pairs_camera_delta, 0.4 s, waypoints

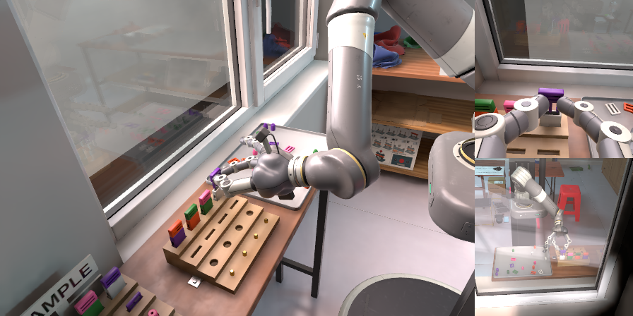R -26 39 720, -79 7 60, 49 -52 70, 9, tips 0 -18 176, 30 110 167, 0 14 178, -30 112 167. Camera 552, -8 -82 -56

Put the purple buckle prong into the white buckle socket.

position x=+0 y=+2 z=+2 rotation rx=+0.1 ry=+0.0 rz=+0.0 grip=-9 thumb thumb_x=+0 thumb_y=+3 thumb_z=-1 middle middle_x=+0 middle_y=-4 middle_z=-2 ring ring_x=+0 ring_y=+4 ring_z=-3
